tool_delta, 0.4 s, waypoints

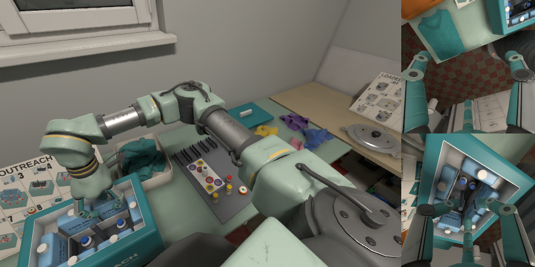R -272 477 233, -3 100 -8, 46 -6 -88, 41, tips 0 -29 147, 25 14 147, -25 14 147. L -602 188 -66, 0 100 0, 79 0 62, 142, tips 0 82 147, 71 -41 147, -71 -41 147. Base. Head -38 41. Camera 730, 0 66 75, 100 0 0

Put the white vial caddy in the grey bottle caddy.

R660460505502503518501t500500500i500500500m500501500 L500499500 B500500500 E501500
